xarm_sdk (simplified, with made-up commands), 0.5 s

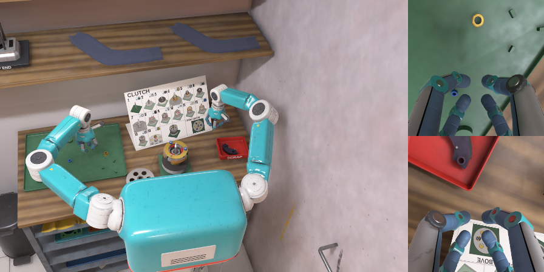R 576 -269 127, 0 1 -100, 34 94 1, 24, tips 0 -19 123, 19 0 123, 0 19 123, -19 0 123. L 531 347 112, -1 0 -100, -34 -94 0, 24, tips 0 19 123, 18 0 123, 0 -19 123, -18 0 123. Base. Camera -672 176 1555, 63 -20 -75, -21 -97 9
right.set_servo_cartesian([575.7, -269.1, 127.5, 179.5, -0.4, 160.0])
right.set_gripper_position(165)
right.move_thumb(0.0, -18.6, 123.0)
right.move_index(18.6, 0.0, 122.9)
right.move_middle(0.0, 19.2, 123.3)
right.move_ring(-18.8, 0.0, 123.0)
left.set_servo_cartesian([530.9, 346.7, 112.4, 179.8, 0.5, -19.6])
left.set_gripper_position(162)
left.move_thumb(0.0, 18.8, 122.9)
left.move_index(18.5, 0.0, 123.0)
left.move_middle(0.0, -18.6, 122.8)
left.move_ring(-18.5, 0.0, 123.0)
base.move(0.0, 0.0, 0.0)

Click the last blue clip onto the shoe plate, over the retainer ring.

right.set_servo_cartesian([575.8, -269.0, 127.4, 179.5, -0.3, 160.0])
right.set_gripper_position(166)
right.move_thumb(0.0, -18.5, 122.9)
right.move_index(17.9, 0.0, 122.9)
right.move_middle(0.0, 18.9, 123.2)
right.move_ring(-18.7, 0.0, 123.0)
left.set_servo_cartesian([544.2, 437.1, 66.9, 179.9, 0.3, -18.6])
left.move_thumb(0.0, 18.2, 123.0)
left.move_index(18.8, 0.0, 123.1)
left.move_middle(0.0, -18.5, 122.4)
left.move_ring(-18.8, 0.0, 123.1)
base.move(-0.1, 0.0, 0.0)
